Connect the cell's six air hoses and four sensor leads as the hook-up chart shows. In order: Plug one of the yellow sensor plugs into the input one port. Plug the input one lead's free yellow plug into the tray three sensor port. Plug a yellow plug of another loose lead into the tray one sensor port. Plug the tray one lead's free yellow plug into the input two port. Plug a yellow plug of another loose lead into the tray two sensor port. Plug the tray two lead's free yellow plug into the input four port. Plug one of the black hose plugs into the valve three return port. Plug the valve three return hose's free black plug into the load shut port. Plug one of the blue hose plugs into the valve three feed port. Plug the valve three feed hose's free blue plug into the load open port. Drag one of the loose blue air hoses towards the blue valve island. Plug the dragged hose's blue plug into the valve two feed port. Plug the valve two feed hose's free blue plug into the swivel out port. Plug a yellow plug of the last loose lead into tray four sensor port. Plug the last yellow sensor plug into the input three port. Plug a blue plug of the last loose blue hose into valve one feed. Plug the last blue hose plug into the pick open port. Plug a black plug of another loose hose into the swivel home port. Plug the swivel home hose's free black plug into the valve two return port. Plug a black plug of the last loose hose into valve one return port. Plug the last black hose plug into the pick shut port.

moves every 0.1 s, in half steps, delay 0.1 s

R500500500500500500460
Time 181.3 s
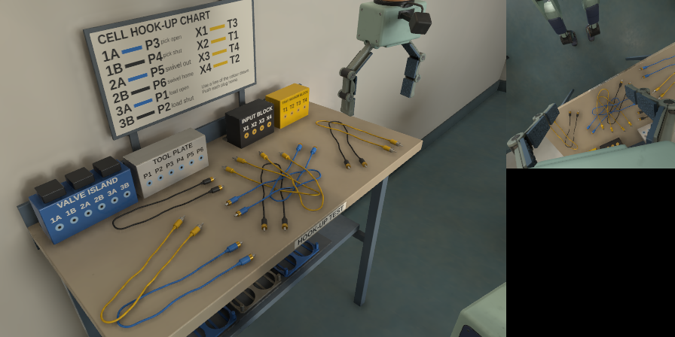C533 R557578422500600500412501452138e601484349

R506506504502500500460
R516514510504500502460
R530526520510502506460
R542536530520502512460
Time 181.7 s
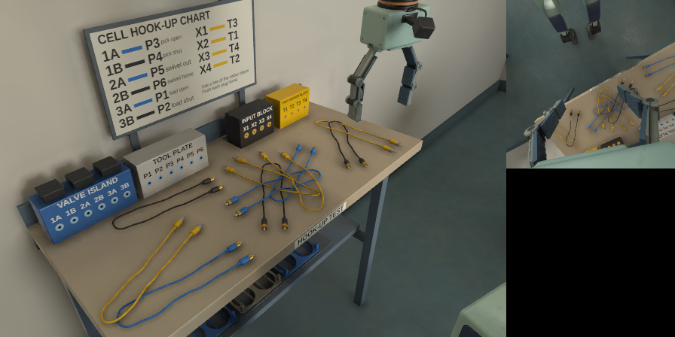C533 R559580424499600503412501452108e601484349

R550542534526502514460
R550544534528504516460
R546540532526504514460
R540534528522502510471
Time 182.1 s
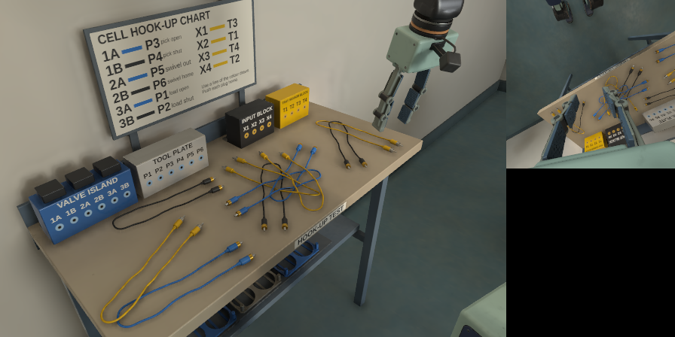C533 R570590431489597521411500454050e604483343

R530524520514502506500
R524518516508502504500
R514510508
R506506502
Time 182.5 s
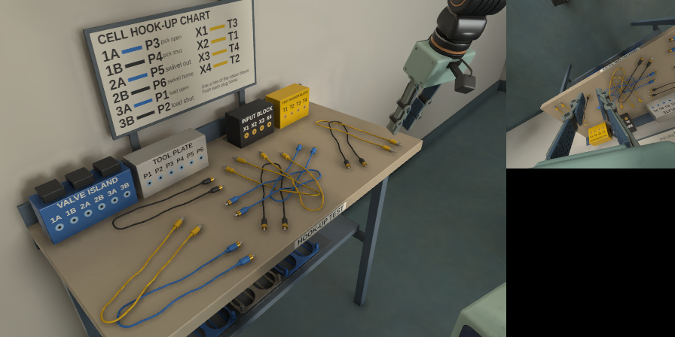C533 R576595435484594530411500455028e606483341

hold
hold
hold
B504499503
B514496512
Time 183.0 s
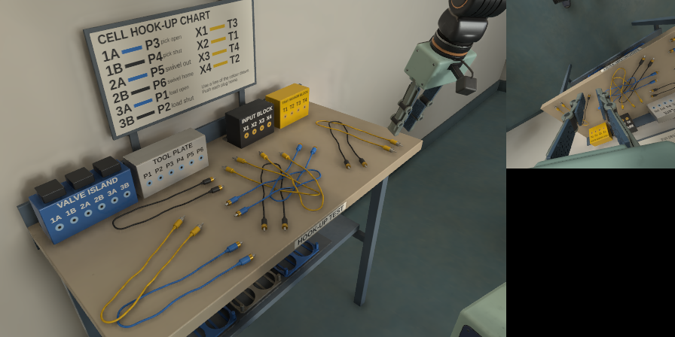C533 R576595435485594530411500455028e606483342

B528492523
B540488532
B550486540
B555485544
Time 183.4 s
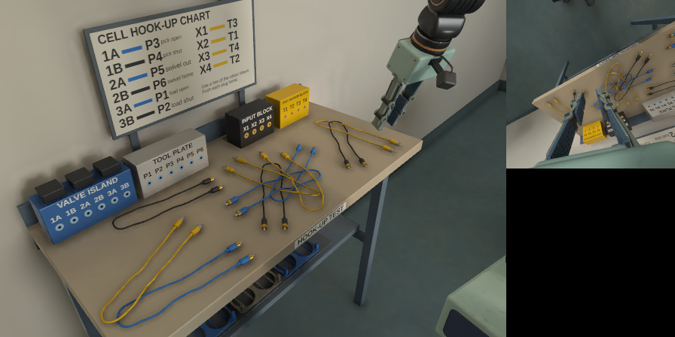C533 R567595444483594529414500450028e602483352

B558485546
B555486544
B547488539
B539489532
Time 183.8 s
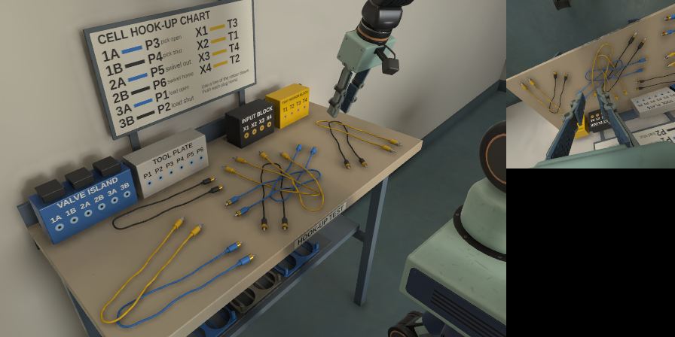C533 R545595462479594526421500438028e592483375

B526493521
B512497510
hold
hold
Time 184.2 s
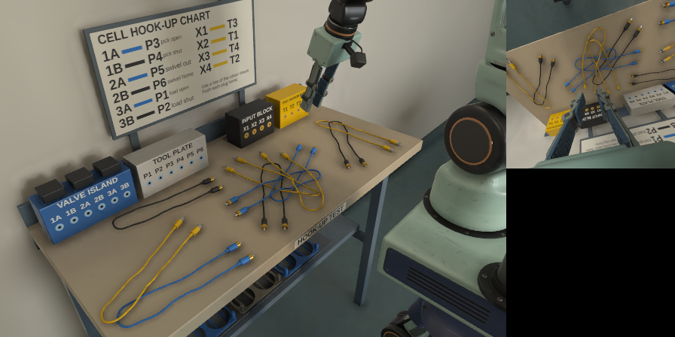C533 R532595469477594525426500433028e586483387

hold
hold
hold
hold
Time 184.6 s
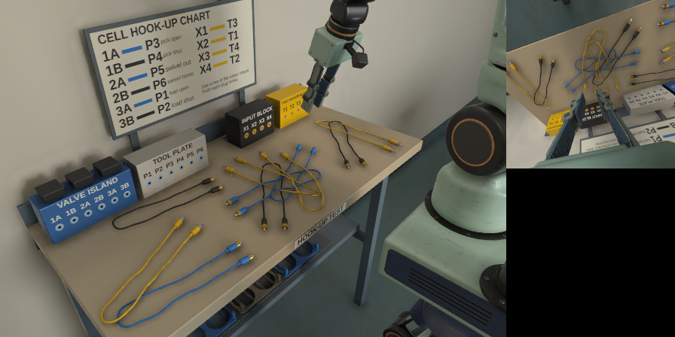C533 R533595468477594525426500433028e586483386

R490512510
R478524522
R466540536500502500500
R456550546500504500500
